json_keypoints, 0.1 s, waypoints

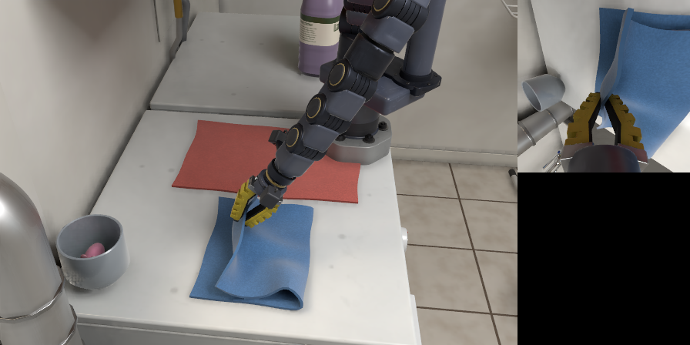R 372 107 77, 38 -37 -85, -60 60 -53, 0. Camera 766 636 671, -49 -62 -61, -78 62 0
{"arm": {"points": [327.1, 151.8, 179.2, 378.5, 101.1, 82.8, 366.1, 113.4, 72.0]}}

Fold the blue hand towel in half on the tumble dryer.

{"arm": {"points": [331.6, 137.7, 172.2, 384.2, 86.3, 76.8, 372.3, 98.2, 66.0]}}
